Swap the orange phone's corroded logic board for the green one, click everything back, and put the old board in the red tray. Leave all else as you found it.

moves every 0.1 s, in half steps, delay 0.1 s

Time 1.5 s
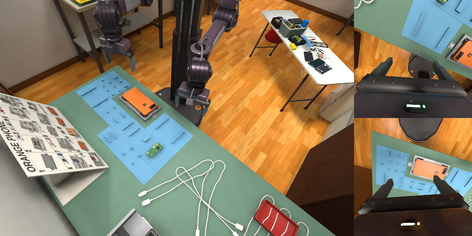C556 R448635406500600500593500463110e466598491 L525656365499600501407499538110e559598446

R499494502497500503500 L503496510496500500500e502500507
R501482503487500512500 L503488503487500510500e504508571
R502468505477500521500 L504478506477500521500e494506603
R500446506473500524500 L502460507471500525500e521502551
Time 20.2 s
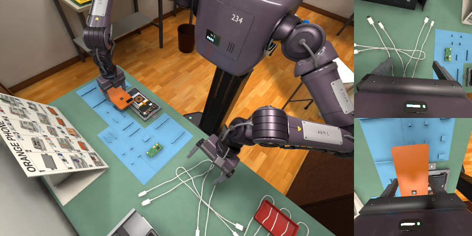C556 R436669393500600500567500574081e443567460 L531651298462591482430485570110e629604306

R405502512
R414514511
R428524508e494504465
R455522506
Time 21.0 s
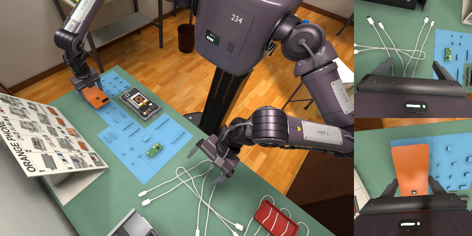C556 R408675397500600500567500574081e442569453 L531651298462591482430485570110e629604306

hold
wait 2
R504498500
hold
hold
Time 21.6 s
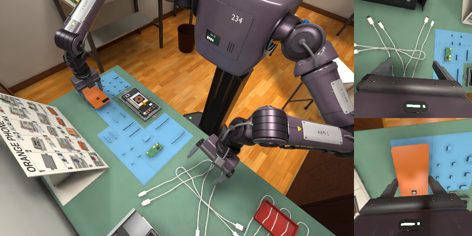C556 R408675397500600500567501574081e442569453 L531651298462591482430485570110e629604306

hold
R502504501
R502512501
R502512501
R502506501500500500514
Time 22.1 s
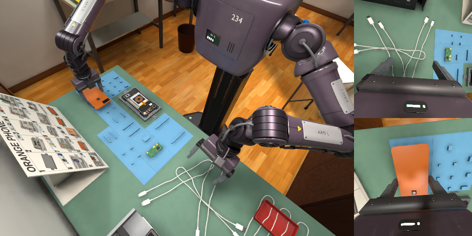C556 R408676397500600500567500574081e442570453 L531651298462591482430485570110e629604306

R502502501500500500508
hold
hold
hold
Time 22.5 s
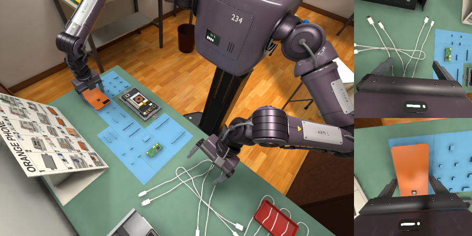C556 R408677396500600500567500574095e442570452 L531651298462591482430485570110e629604306

hold
hold
hold
R502484501
R506470500500500500463
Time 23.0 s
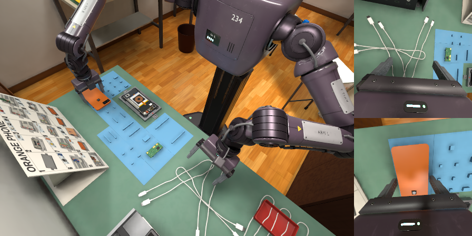C556 R408677397500600500567500574089e442570452 L531651298462591482430485570110e629604306

R526460500
R550458498
R579472497
R599490494
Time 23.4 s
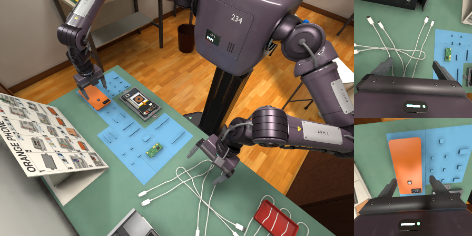C556 R416669396499600500568501574085e443567457 L531651298462591482430485570110e629604306

R606498492
R608500493
R608498493
R608498493
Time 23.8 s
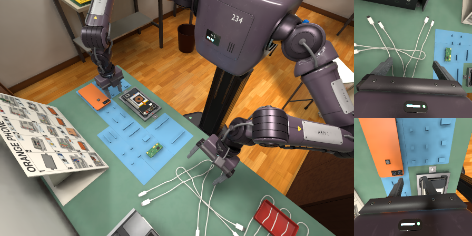C556 R439669394499600500567501574052e443568461 L531651298462591482430485570110e629604306

R607500495
R599502494e494498472
R572514496
R542524497
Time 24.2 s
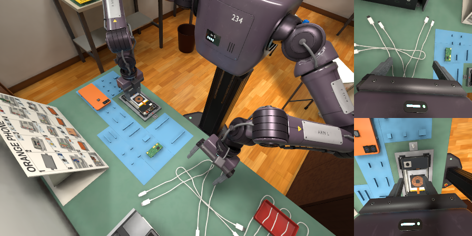C556 R461669392499600500567501574052e443569458 L532651298462591482430485570110e629604306

R519524501
R506520502
hold
R499502502
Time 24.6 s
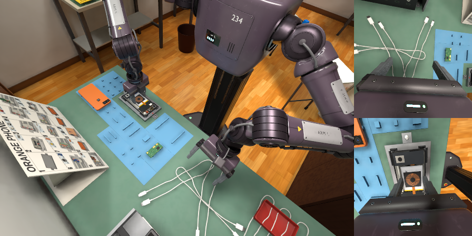C556 R465674392500600500567500574052e442571454 L531651298462591482430485570110e629604306

hold
hold
R499500502500500500484
hold
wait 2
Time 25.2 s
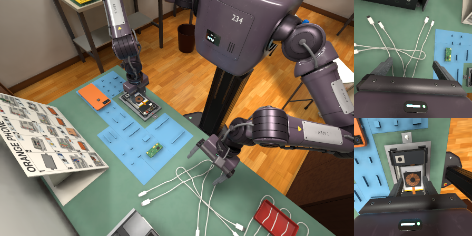C556 R465674392500600500567500574052e442571454 L531651298462591482430485570110e629604306

hold
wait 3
R502498501
R498498499
R497496497
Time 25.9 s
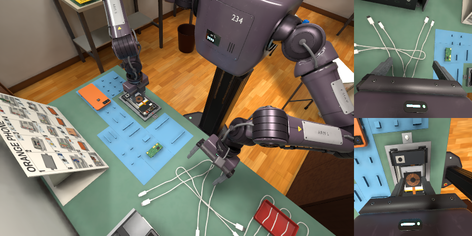C556 R465674392500600500567500574045e442571454 L531651298462591482430485570110e629604306

R500492500
R501490503
R503484503
R502480501
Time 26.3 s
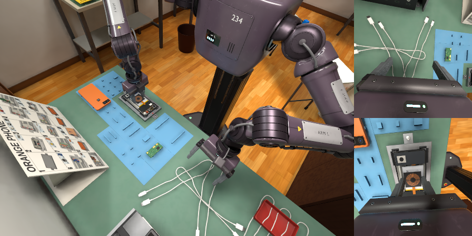C556 R464673392500600500567500574045e442570454 L531651298462591482430485570110e629604306

R502486501
hold
hold
hold
R494494487
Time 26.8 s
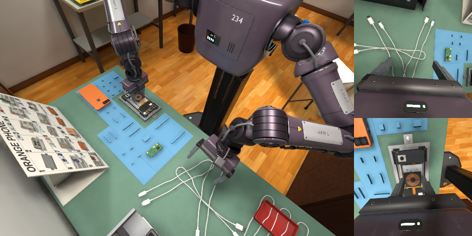C556 R464670392500600500568500574045e442570455 L531651298462591482430485570110e629604306

R484488470
R472490446
R465496426e499492431
R462498416e503492422 Le496502499
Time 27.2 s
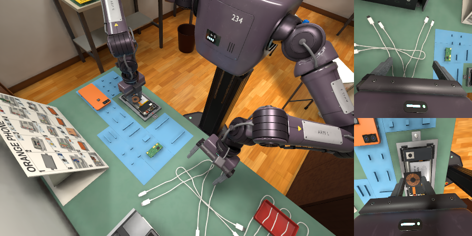C556 R461669385500600500567500574045e442569449 L531651298462591482430485570110e629604306

R459498413e506496420
R458498415497500501500
R458500417
R458502415
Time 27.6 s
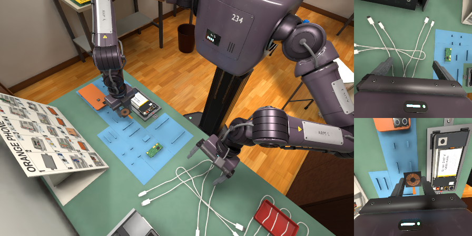C556 R451669365500600500567500574045e443568432 L531651298462591482430485570110e629603306

R460506415
R463518425
R469526438
R482526465
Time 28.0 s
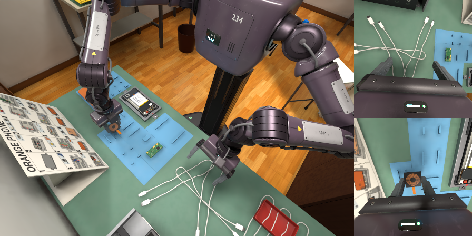C556 R442671347500600500567500574045e448571415 L531651298462591482430485570110e629603306

R492518488
R498508499
R499500502
hold
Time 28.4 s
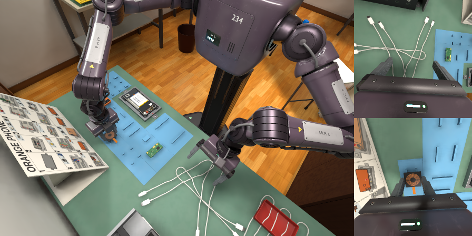C556 R439675341500600500567501574045e451574409 L532651298462591482430485570110e629603306

hold
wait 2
R500498504
R500498506
hold
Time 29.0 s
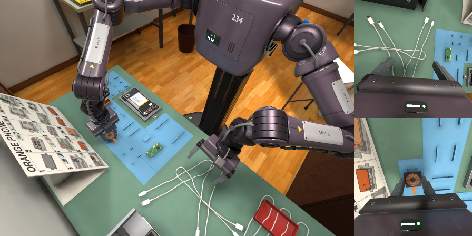C556 R439675341500600500567501574045e451574409 L532651298462591482430485570110e629603306

hold
hold
R501506503
R501514503
R501514503
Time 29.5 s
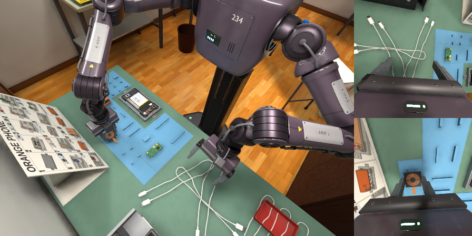C556 R439676342500600499567501574045e451575409 L532651298462591482430485570110e629603306

R501508503500500500514
R501502503500500500507
hold
hold
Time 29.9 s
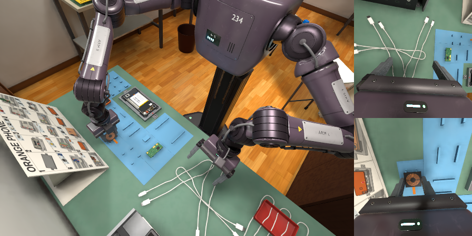C556 R439678342500600500567500574045e451576408 L532651298462591482430485570110e629603306

hold
hold
hold
hold
R500486504e500486494
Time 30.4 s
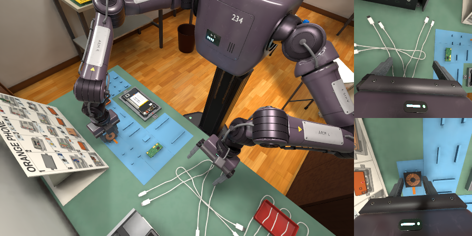C556 R439678342500600500567500574052e451576408 L532651298462591482430485570110e629603306

R502472505500500500528e500482500
R514460519e488478519
R529456535
R544468556
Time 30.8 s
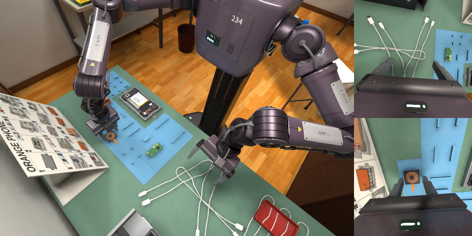C556 R441673343500600500567500574054e450572411 L532651298462591482430485570110e629604306

R561486574
R566496582
R567498580e484496556
R568500578e489494549
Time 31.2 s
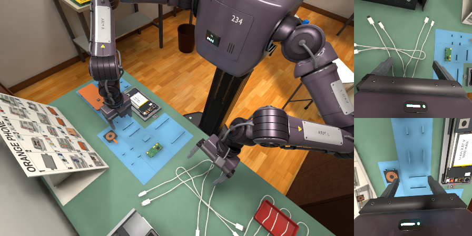C556 R453669357499600500567501574080e444569425 L532651298462591482430485570110e629604306

R568500578
R564502577
R560504571
R544516552
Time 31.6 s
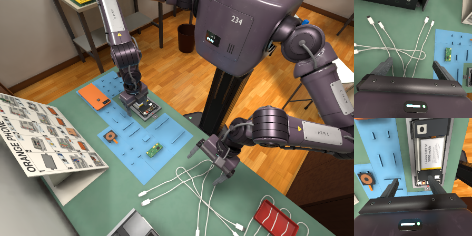C556 R468669374499600499567501574080e442569437 L532651298462591482430485570110e629604306

R525526529
R510526513
R502520505
R501510503
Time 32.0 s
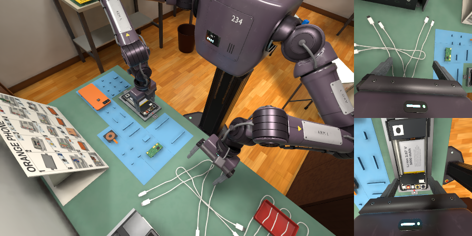C556 R474673382500600500567501574080e442572440 L531651298462591482430485570110e629604306

hold
hold
R499498502500500500482
hold
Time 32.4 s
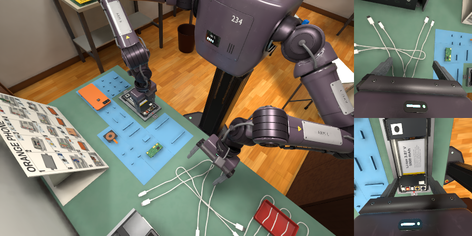C556 R474675382500600500567500574080e442573439 L532651298462591482430485570110e629604306

hold
hold
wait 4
R502496501
R502492501
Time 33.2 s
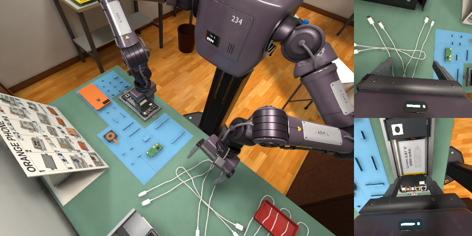C556 R474675382500600500567500574071e442573439 L531651298462591482430485570110e629604306

R502488501
R501488503
R501486503
R499484502e500486500
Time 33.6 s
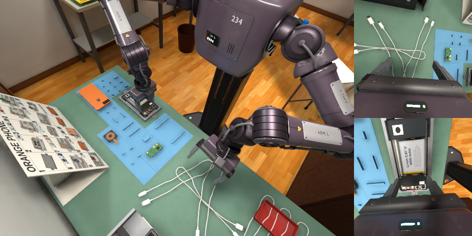C556 R474673382500600500567500574071e442572440 L531651298462591482430485570110e629604306

R499488502
hold
hold
hold
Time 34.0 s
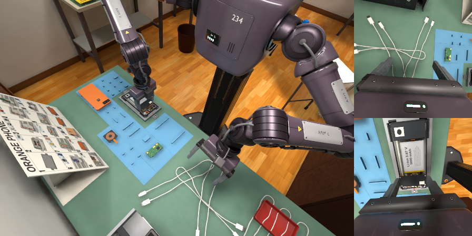C556 R474671382500600500567500574071e442570440 L531651298462591482430485570110e629604306

R487492495
R471484486
R447488477
R425496466
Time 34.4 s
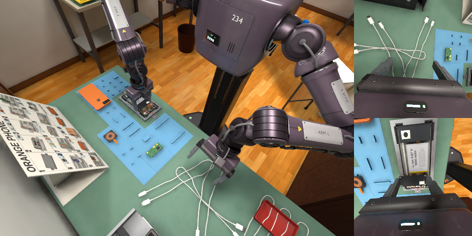C556 R469669379500600500567500574071e442569441 L532651298462591482430485570110e629604306

R414502462
R414508462e502498479
R425520466e502502473
R438526471e501510470
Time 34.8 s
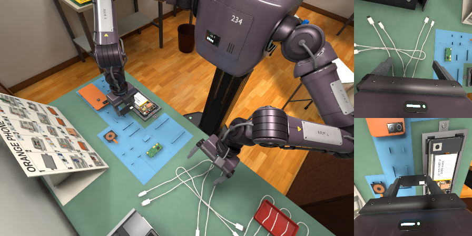C556 R451671371500600500567500574071e442569438 L531651298462591482430485570110e629604306

R463524485 Le497498501
R484518496
R497510501
hold
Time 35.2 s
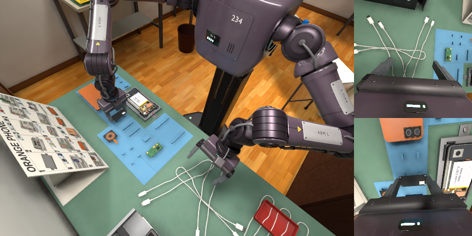C556 R443675368500600500567500574071e442572434 L531651298462591482430485570110e629604306

hold
hold
hold
R501506503
R501512503
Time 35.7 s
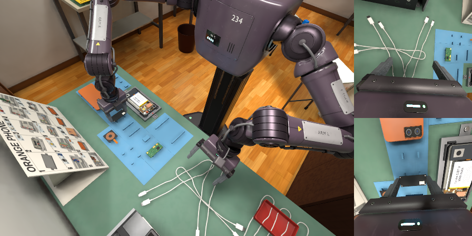C556 R443676368500600500567500574071e442572434 L531651298462591482430485570110e629604306

R501512503
R500508500500500500514
R500504500500500500509
R501500503
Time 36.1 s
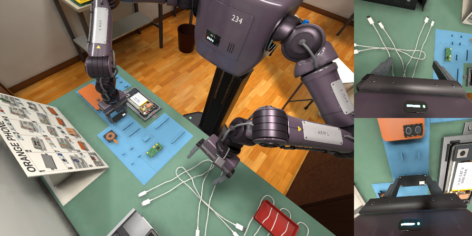C556 R443678368500600500567500574071e442573433 L531651298462591482430485570110e629604306

hold
hold
hold
hold
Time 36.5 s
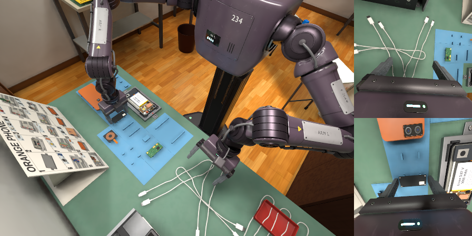C556 R443678368500600500567500574080e442573433 L531651298462591482430485570110e629604306

hold
R501484503e501488496
R502468507
R509456527
R516454552
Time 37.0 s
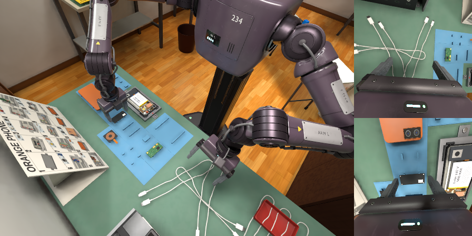C556 R444674369500600500567500574080e442571434 L531651298462591482430485570110e629604306

R522470580
R528488599
R529498606
R528504599e513502591
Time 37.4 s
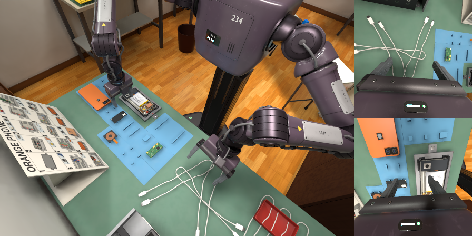C556 R449668387500600500567500574080e442568451 L532651298462591482430485570110e629604306

R523516573500500500500
R514524542
R507526520
R502520507
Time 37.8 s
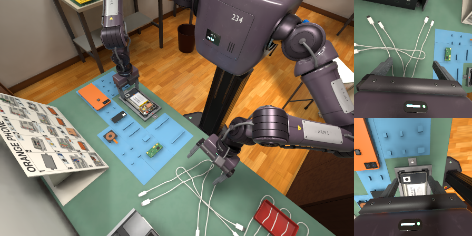C556 R453672401500600499568501574080e445570467 L531651298462591482430485570110e629604306

R501512503
hold
hold
R502498501500500500482
hold
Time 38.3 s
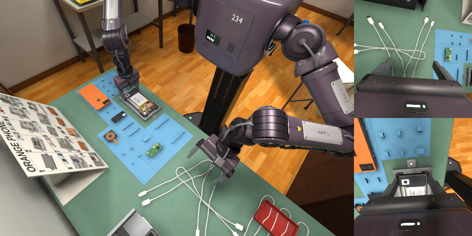C556 R453675401500600500567500574080e445571466 L531651298462591482430485570110e629604306

hold
hold
hold
hold
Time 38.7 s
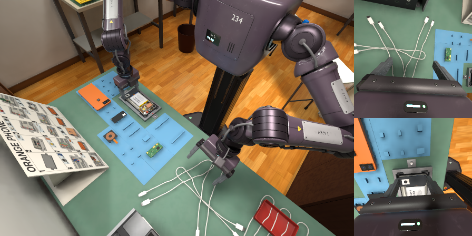C556 R453675401500600500567500574071e445571466 L531651298462591482430485570110e629604306

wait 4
R502498501
hold
hold
R502496501
R502492501
R502488501
R502486501
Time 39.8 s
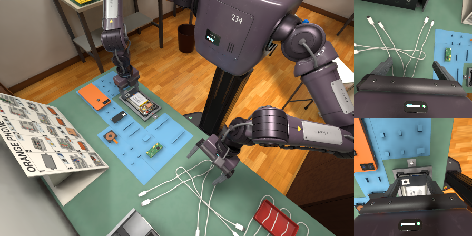C556 R453674401500600500567500574071e445571466 L531651298462591482430485570110e629604306

R502484501
R502484501
R502490501
hold
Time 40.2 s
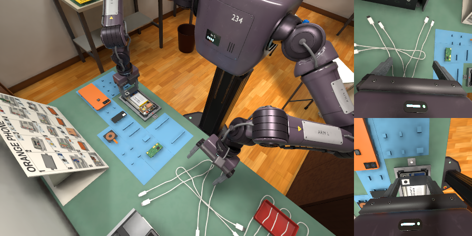C556 R453671401500600500567500574071e445570467 L531651298462591482430485570110e629604306

hold
R491490490
R478484479
R464488460
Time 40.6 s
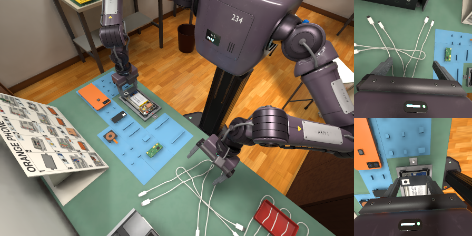C556 R451670399500600500568500574071e445570467 L531651298462591482430485570110e629604306

R450496446
R443502437e488490433
R441508436e491492425
R447516443
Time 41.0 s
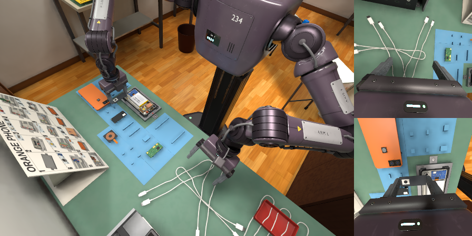C556 R440670387500600500567500574071e442568456 L531651298462591482430485570110e629604306

R459526456
R476524473
R491514490
R498506499
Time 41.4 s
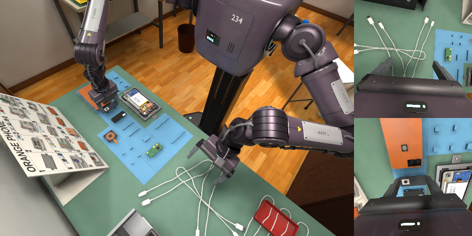C556 R432675378500600500567500574071e442570444 L531651298462591482430485570110e629604306

hold
hold
hold
R502506501
R501512503
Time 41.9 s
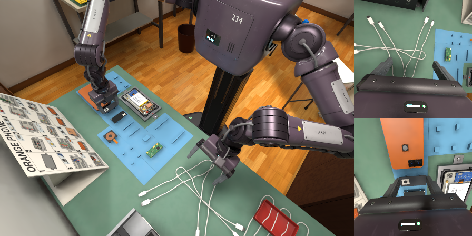C556 R432675378500600500567500574071e442570443 L531651298462591482430485570110e629604306

R501512503
R502508501500502500514
R502502501500502500509
hold
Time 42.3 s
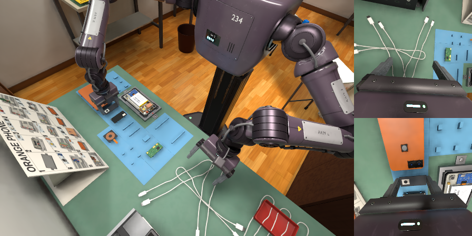C556 R432678378500600500568500573071e442572442 L531651298462591482430485570110e629604306

hold
hold
hold
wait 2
R501486503
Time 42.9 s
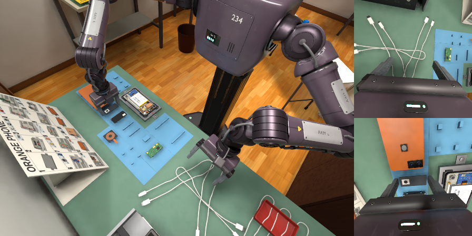C556 R432678378500600500568500573080e442572442 L531651298462591482430485570110e629604306

R503470503499496502505
R513458505499480502500
R526456510500464500500
R537470515500448500500e502478512
